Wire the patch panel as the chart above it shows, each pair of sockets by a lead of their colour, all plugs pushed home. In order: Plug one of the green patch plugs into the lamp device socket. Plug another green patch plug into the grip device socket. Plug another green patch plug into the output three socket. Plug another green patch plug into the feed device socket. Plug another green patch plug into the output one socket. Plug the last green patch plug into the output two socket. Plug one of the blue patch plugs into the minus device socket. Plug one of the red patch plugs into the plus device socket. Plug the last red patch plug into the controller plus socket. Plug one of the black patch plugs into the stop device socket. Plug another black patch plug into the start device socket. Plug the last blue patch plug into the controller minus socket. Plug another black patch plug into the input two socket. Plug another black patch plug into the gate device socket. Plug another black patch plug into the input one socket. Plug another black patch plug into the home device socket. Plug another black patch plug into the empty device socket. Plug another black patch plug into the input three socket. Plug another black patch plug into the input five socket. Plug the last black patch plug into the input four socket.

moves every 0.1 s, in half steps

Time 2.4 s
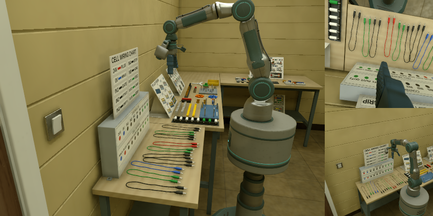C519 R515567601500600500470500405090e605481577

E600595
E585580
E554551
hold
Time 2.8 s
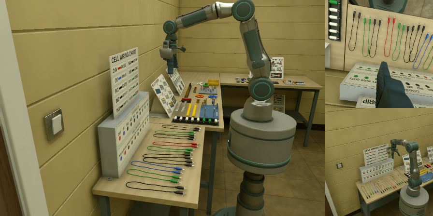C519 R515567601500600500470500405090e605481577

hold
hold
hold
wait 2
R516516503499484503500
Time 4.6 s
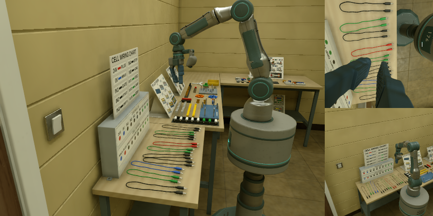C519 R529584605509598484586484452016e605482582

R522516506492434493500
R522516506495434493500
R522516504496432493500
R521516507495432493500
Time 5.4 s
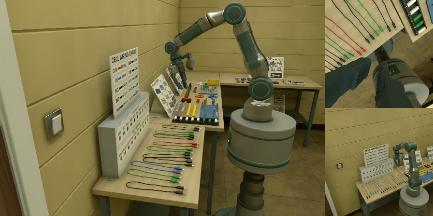C519 R538592608533594498583472548016e596485582

R524520510502432492500
R524520511503432492500
R523520513505434491500
R525524513506434492500
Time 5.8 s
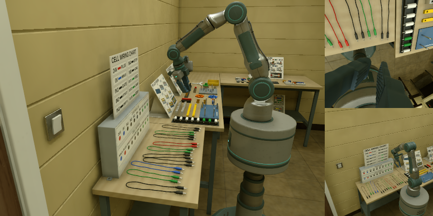C519 R543597611536592517547466582016e597485579

R526528513505436494500
R532532515504452495500
R535534512503470497500
R521522508
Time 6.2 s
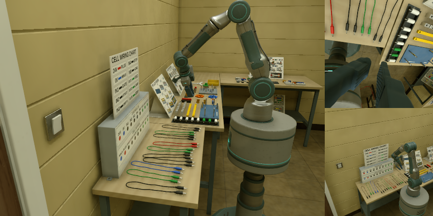C519 R550604614531590532513463592016e599483577

R509506502
R502498500500500502500
hold
hold
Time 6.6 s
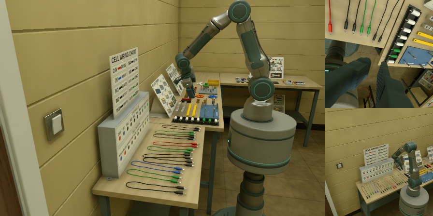C519 R550605614530590533512462592016e600483577

hold
hold
hold
R504496499
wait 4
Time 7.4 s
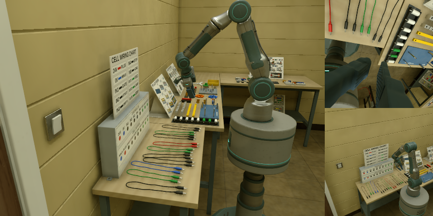C519 R551605614530590533512462592016e600483577

R502504500
R502512500e494516501
R502522500e498530500
R502532500e500540500
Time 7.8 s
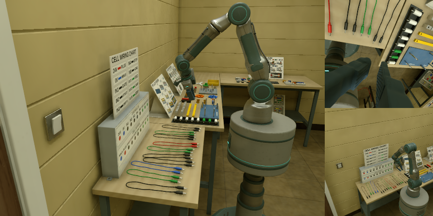C519 R551609614530590533512462592016e600486577

R502540500e496544501
R502548500e490546502
R502550500e488546503
R502544500e492544502
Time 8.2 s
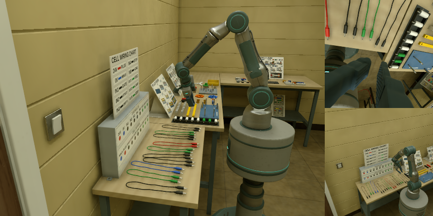C519 R550620614530590533512462592016e599495577

R504540499e496542501
R504536499e498542500
R502536501e498542500
R502536500e498542500
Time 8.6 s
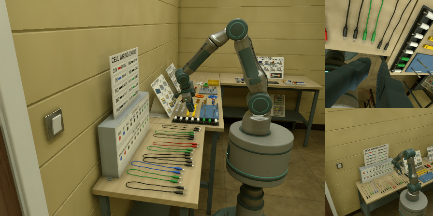C519 R551628614530590533512462592016e599504577

R502540500e496542501
R502538500e496542501
R502536500e498542500
R502538500e498542500
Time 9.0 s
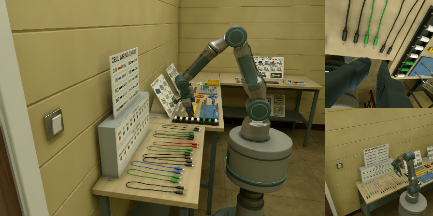C519 R551637614530590533512462592016e599513577

R502542500e496544501
R502542500e496544501
R502540500e496544501
R502538500e498542500
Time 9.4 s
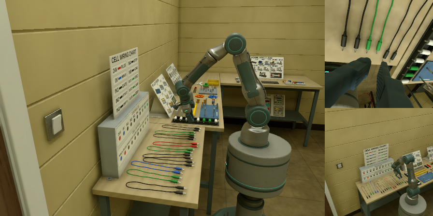C519 R551646614530590533512462592016e599522577

R502536500e498542500
R502536500e498542500
R502538500e496542501
R502538500e496542501
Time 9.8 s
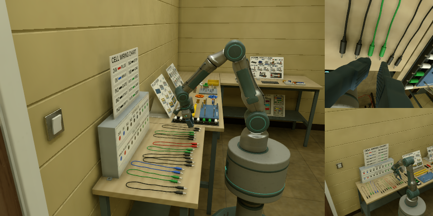C519 R551655614530590533512462592016e599530577

R502538500e496542501
R502532500e500540500
R502524500e506538499
R502514500e504526499
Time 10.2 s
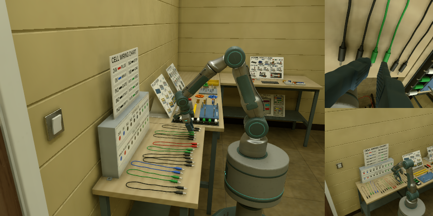C519 R551661614530590533512462592016e600539577

R502504500
hold
hold
hold
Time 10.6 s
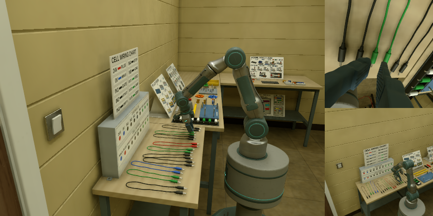C519 R551661614530590533512462592016e600540577

hold
R502516508500502500500
R503532514
R503536514501502498500
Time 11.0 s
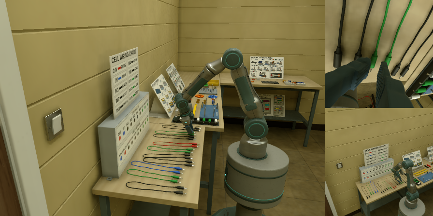C519 R551666616530590532513462592016e597541578

R504530509502502500500
R503524505
R504520501500500500497
R502516499
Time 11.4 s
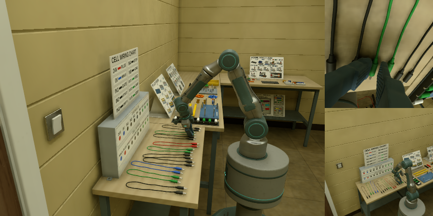C519 R551671617531589533514462591013e593543580

R502514500500500500495
R502512501
R502510501
R502510500
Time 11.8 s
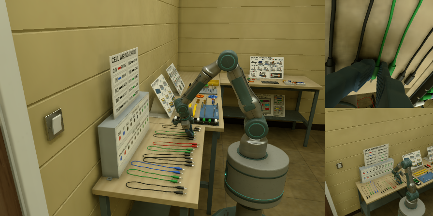C519 R551673617531589533514461591009e592544580

R502512500498500500497
R502514499
hold
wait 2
R502512499
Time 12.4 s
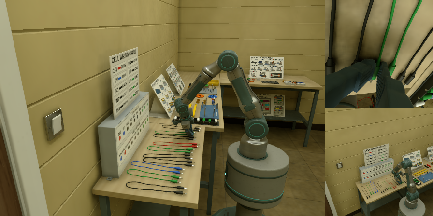C519 R551673617531589533514461591008e592544580

R501510498
R501498498
R503484495
R502464493
R502454491
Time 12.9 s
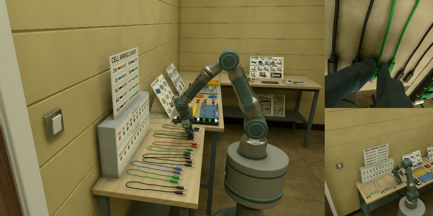C519 R551669616531589532514462591008e594542579

R500468492
R501488496
hold
hold
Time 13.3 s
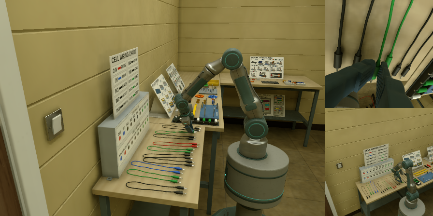C519 R551666615531590532514462592008e597541578

R483478504500516500500
R463462509498532500500
R455466509496550501500
R458480507496562501500
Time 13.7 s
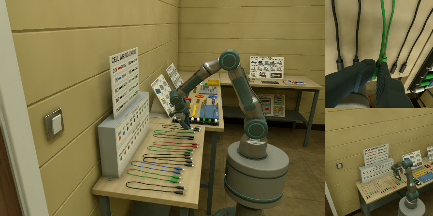C519 R545660617536590524533464587008e593543581

R461486506497568504500
R463488505498568504500
R466490503497568503500
R465492503497568503500
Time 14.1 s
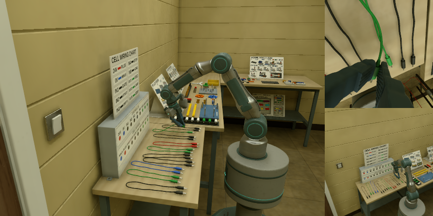C519 R536658618541591502572466560008e585549588

R466492503497568505500
R467492503497568505500
R467494503498568506500
R467494502499568506500
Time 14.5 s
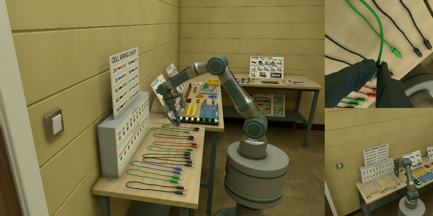C519 R528657619533592481594470517008e582552595

R465492504501568506500
R464492505502568506500
R464494503501568506500
R464494504502568506500
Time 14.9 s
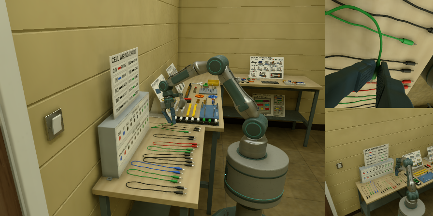C519 R519656620517594469591473469008e583553599

R463492505502566506500
R464492505503566505500
R463492508504568505500
R462492509504568504500
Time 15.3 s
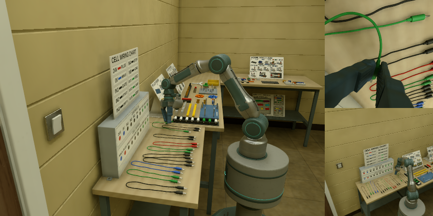C519 R511655622497594467565477428008e586551599

R458494510505568504500
R458494512505568503500
R455492513505568502500
R452494513506568502500
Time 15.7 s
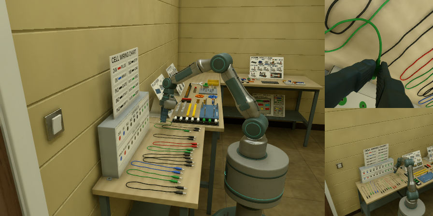C519 R502654625481595476522480404008e588550597

R447496513506562503500
R445498513504554502500
R452500509502532502500
R464500506
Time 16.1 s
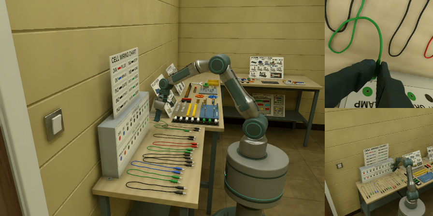C519 R490654628474596487485483403008e584551596

R484500503
R496498501500500500500
R502496498
hold
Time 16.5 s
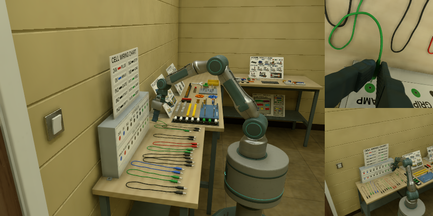C519 R488654629474596488484483403008e583553597

R502498498500500502500
hold
R500496500
R494492499501498504500
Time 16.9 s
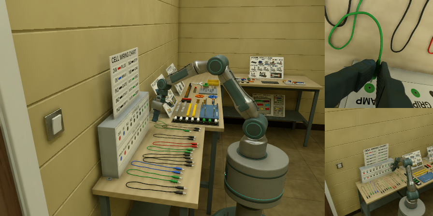C519 R488654629473596488484483403008e583553597

R488492500501496504500
R488494500
R486498501
R486498501
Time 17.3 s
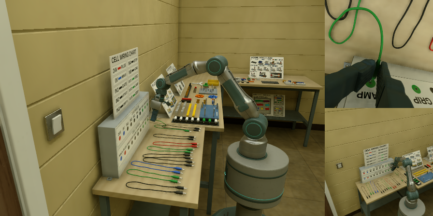C519 R485653629472595488486483402008e581554597

R490496500
hold
hold
R500498498
hold
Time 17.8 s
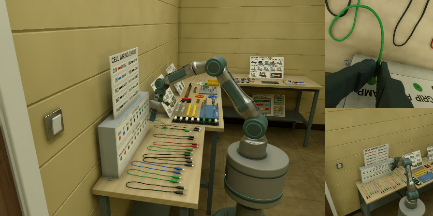C519 R484653629472595488486483402008e580554597

R494498499
R486500501
R480500504
R482500503
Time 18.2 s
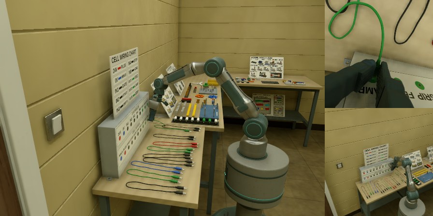C519 R481653629472595487486483402007e579556598

R484500503
R492500501
R494500501
R498498500
